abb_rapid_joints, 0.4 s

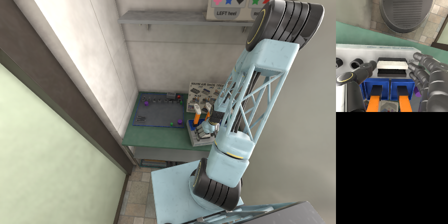R joints 36 32 5 141 -7 8 -109, 398 -201 114, -1 3 -100, 10 99 3, 83, tips 0 -53 174, 30 64 179, 0 53 179, -30 64 178. Torso joints 605. Base. Camera 15 186 952, 62 -14 -77, -22 -98 0
MoveAbsJ [36.0,32.4,4.5,141.1,-7.3,8.0,-109.4], vmax, fine, tool0;
g_MoveTo 82.9;
Set_thumb [0.0,-52.9,174.4];
Set_index [30.3,63.9,178.6];
Set_middle [0.0,53.4,178.9];
Set_ring [-30.3,63.6,178.4];
Set_torso [605.0];
Set_base [0.0,0.0,0.0];

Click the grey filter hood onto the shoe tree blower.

MoveAbsJ [36.7,29.9,5.4,141.5,-7.2,10.1,-109.3], vmax, fine, tool0;
g_MoveTo 91.4;
Set_thumb [0.0,-58.9,175.4];
Set_index [30.3,60.5,178.5];
Set_middle [0.0,56.4,177.9];
Set_ring [-30.3,60.6,178.2];
Set_base [-0.1,0.0,0.0];
